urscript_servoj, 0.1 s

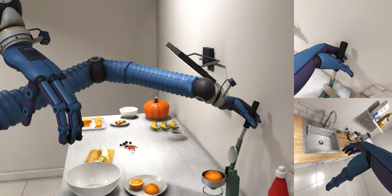R joints 124 18 -87 99 -93 92 -100, 624 110 580, 0 0 -100, 100 0 0, 116, tips 15 -27 139, 23 111 142, 6 111 142, -11 111 137. L joints -28 108 20 80 56 -48 132, 772 915 389, 76 2 -65, 6 -100 4, 43, tips 15 -12 144, 23 -71 142, 6 -69 142, -10 -71 137. Torso joints 395. Camera 1090 -230 768, -56 79 -24, 82 58 -1
servoj([2.1692, 0.3218, -1.5165, 1.7260, -1.6311, 1.6113, -1.7387]) # right
rq_move(0) # right
set_thumb([0.015, -0.027, 0.139]) # right
set_index([0.023, 0.111, 0.142]) # right
set_middle([0.006, 0.111, 0.142]) # right
set_ring([-0.011, 0.111, 0.137]) # right
servoj([-0.4802, 1.8861, 0.3509, 1.3906, 0.9769, -0.8391, 2.2955]) # left
rq_move(160) # left
set_thumb([0.015, -0.012, 0.144]) # left
set_index([0.023, -0.071, 0.142]) # left
set_middle([0.006, -0.069, 0.142]) # left
set_ring([-0.010, -0.071, 0.137]) # left
set_torso([0.395])

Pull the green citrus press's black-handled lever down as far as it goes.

servoj([2.1695, 0.3207, -1.5163, 1.7257, -1.6308, 1.6117, -1.7380]) # right
servoj([-0.4253, 1.8070, 0.3540, 1.4682, 0.8182, -0.8227, 2.3946]) # left
rq_move(181) # left
set_thumb([0.015, -0.021, 0.145]) # left
set_index([0.023, -0.067, 0.141]) # left
set_middle([0.006, -0.067, 0.141]) # left
set_ring([-0.010, -0.068, 0.138]) # left
